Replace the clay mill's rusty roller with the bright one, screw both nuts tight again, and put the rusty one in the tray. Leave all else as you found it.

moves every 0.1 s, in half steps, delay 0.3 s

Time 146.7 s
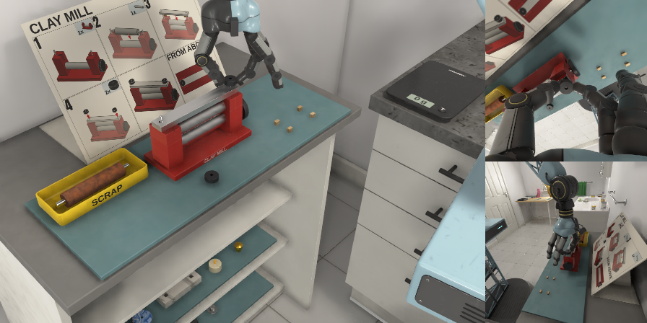C539 R496646500500600500600500496021t500477676i530598675m500521678r470595676e542504422

R500498500500600500500t500511496m500483493r500499500
R500500500500574500500t500504499m500493498r500499500
R501498499501540499500t500499500m500500501r500501500e479512478
R500500500500516500500m500501500r500501500
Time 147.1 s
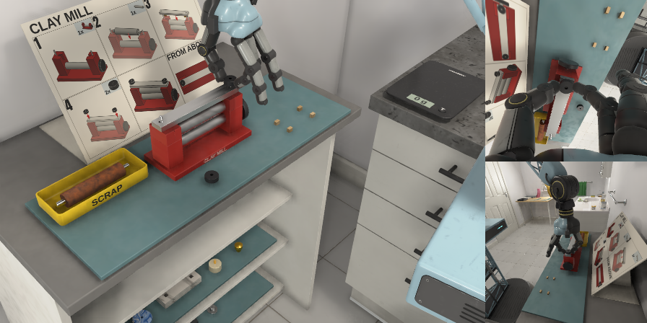C539 R496646500500600499572500431021t500477675i530598675m500522678r470595676e535507416

R500500500t500499500
R500500500500500500500m500501499
Rt500498499m500502499
Rt500493500i500508496m500506500r500508496
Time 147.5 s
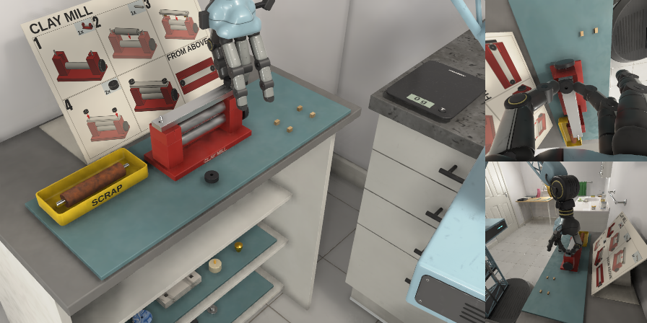C539 R496646500500600500551500414025t500475676i530598675m500523678r470596676e532509414

Rt500493500i500515491r500517491
Rt500495500i500520487r500520488
Ri500516488r500516489
R501500499500474500500i500511492r500512491
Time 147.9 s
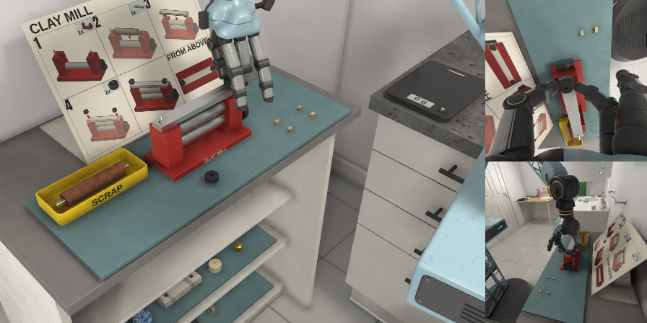C539 R496646500500600500551500414032t500472676i530602674m500527678r470599674e532509414

R503500500500434500500i500507494r500510492
R501498501500406500500i500505495
R501498501500396500500
R500498500500396500500i500502498
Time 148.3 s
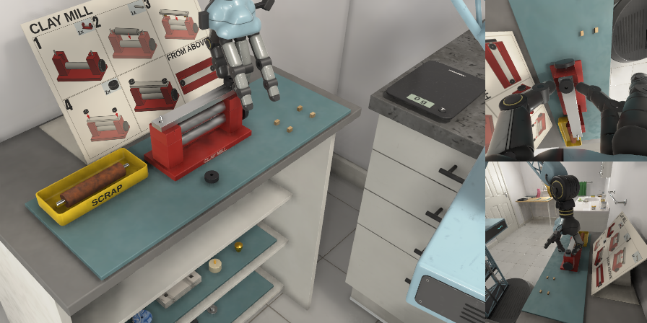C539 R496646500500600500561500421038t500468676i530620661m500529678r470620661e534508415

R500500500500398500500r500501499
R500498500500400500500
R501500499500400500500
R501500499499402501500
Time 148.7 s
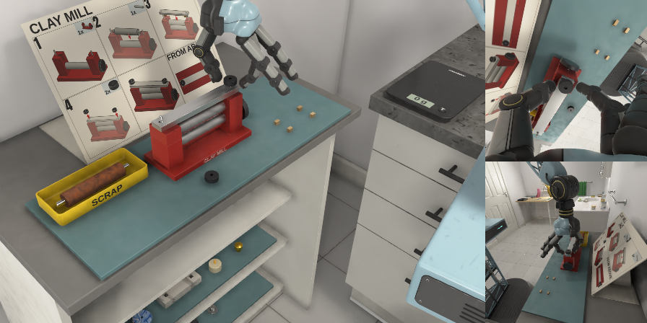C539 R496646500500600500598500482038t500468676i530624657m500529678r470624658e541504422

R500498500499402501500
R500498500500402500500
R499498499500400500500
R500500500500400500500
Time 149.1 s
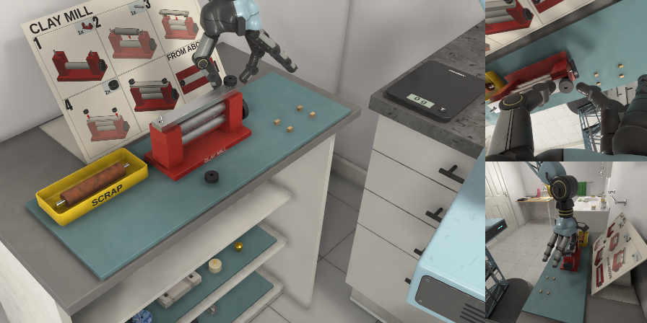C539 R496646500500600500586500551038t500468676i530625657m500529678r470625657e547502428

R501500501499402501500
R503500500499402501500
R500500500500402500500
R500500500500402500500
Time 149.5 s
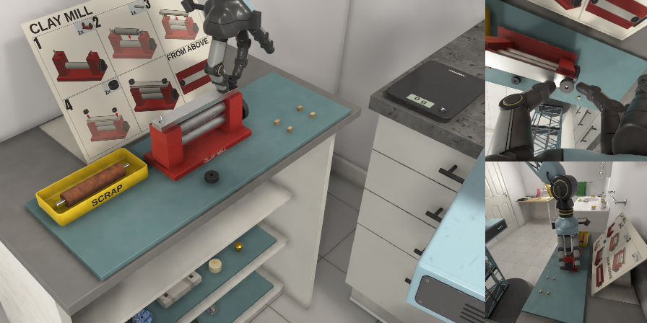C539 R496646500501600501532499595038t500468676i530625657m500529678r470625657e553501434

R500500500500402500500
R500500500500400500500
R500500500500400500500
R500500500499402499500
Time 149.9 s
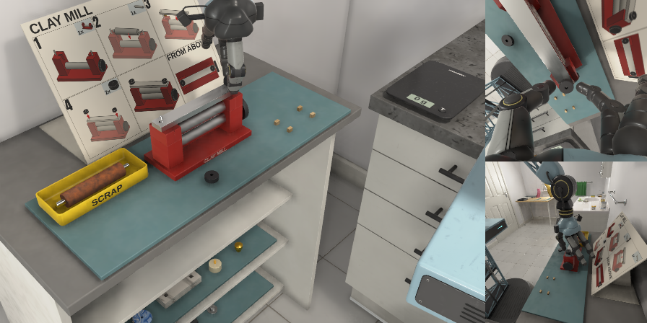C539 R496646499500600501462499593038t500468676i530624657m500529678r470625657e558500439

R501498501499402499500
R500498500499402501500
R500500500499400501500
R500500500500400500500
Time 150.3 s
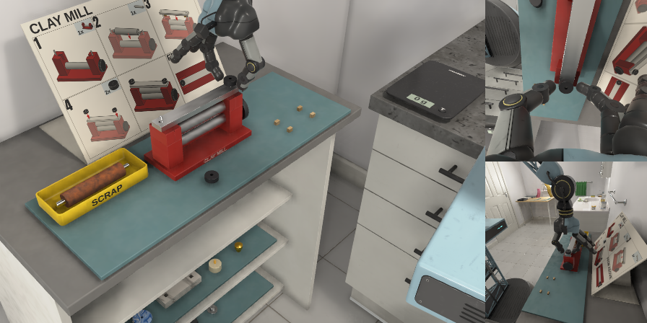C539 R496646499500600501411500545038t500468676i530624657m500529678r470625657e563501445

R500500500500402500500
R500500500500402500500
R501500501500402500500
R501500501500400500500
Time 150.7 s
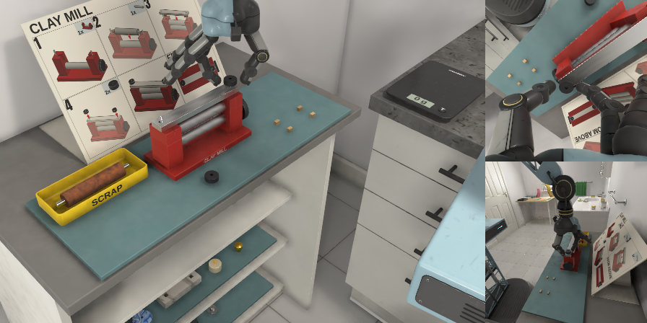C539 R496646500500600500403500476038t500468676i530624657m500529678r470625657e569501451

R500500500500400500500
R501500499500402500500
R500500500500402500500
R500500500500402500500
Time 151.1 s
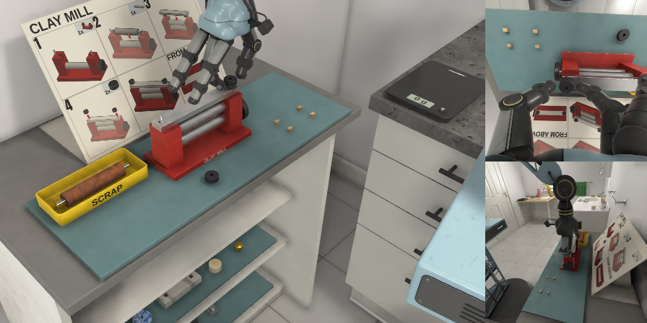C539 R496646500500600500443500418038t500468676i530624657m500529678r470625657e574503457

R500502500499400499500e533520543
R500502500499400499500
R500500503499398501500
R500500500499398501500
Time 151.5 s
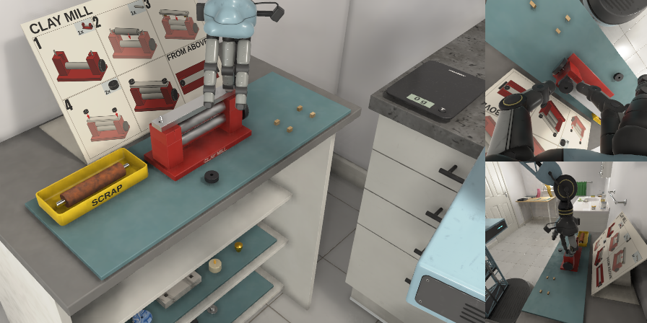C539 R496646500500600500510500400038t500468676i530624657m500529678r470625657e580506464

R500500500500400500500
R499502499500418500500t500503500m500497500
R499500499500448500500t500504500m500495500e522520529
R501500499500476500500t500504500
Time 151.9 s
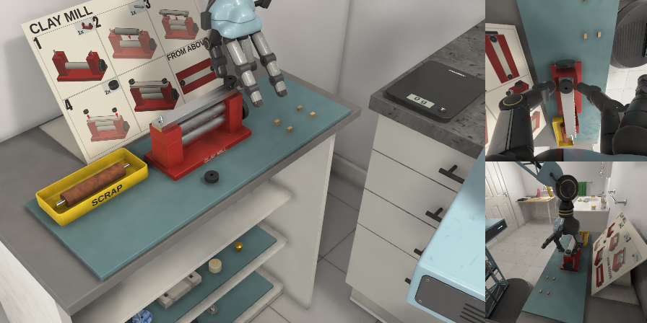C539 R496646500500600500574500432038t500468676i530624657m500529678r470625657e587511473

Rt500504500m500495500
Rt500504500m500495500
Rt500504500m500495500
Rt500504500m500495500
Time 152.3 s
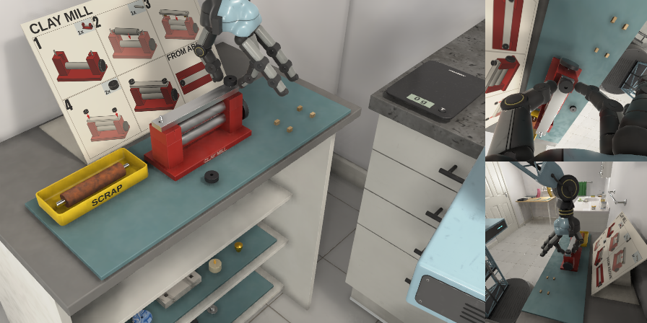C539 R496646500500600500592500461030t500472676i530624657m500525678r470625657e590513476

R500500500500522500500t500502500m500497499
R500500500500560500500t500507498i500495504m500489496r500495504
R500500500500588500500t500512495i500493506m500481492r500493506
R500500500500598500500t500514495i500493506m500479492r500493506
